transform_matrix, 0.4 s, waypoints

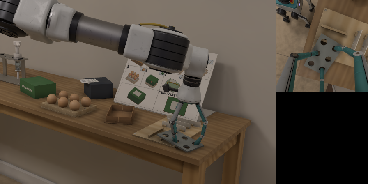R 527 -473 20, 1 12 -99, 96 -28 -3, 79, tips 0 -22 200, 50 29 200, -50 29 200. Base. Camera -710 -970 553, 85 46 -27, 49 -87 5
matrix: 0.280 0.960 0.009 0.527 0.952 -0.279 0.124 -0.473 0.122 -0.026 -0.992 0.020; gripper: 0.079; thumb: 0.000 -0.022 0.200; index: 0.050 0.029 0.200; middle: -0.050 0.029 0.200
base: 0.000 0.000 0.000

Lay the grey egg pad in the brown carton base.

matrix: 0.280 0.960 0.011 0.527 0.952 -0.279 0.124 -0.473 0.122 -0.024 -0.992 0.017; gripper: 0.081; index: 0.051 0.029 0.200; middle: -0.051 0.030 0.200
